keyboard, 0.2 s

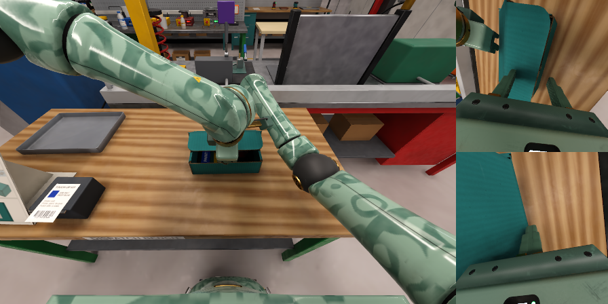R 7 406 500, -33 91 25, 0 -26 96, 0. L -3 329 308, -1 89 46, 0 46 -89, 64. Base. Head 0 48. Camera 503, 0 75 67, 100 0 0

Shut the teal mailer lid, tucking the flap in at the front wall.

R> a6 f2 w7 L> d2 r5 s1 k8 q1 x1 B 0 0 0.1
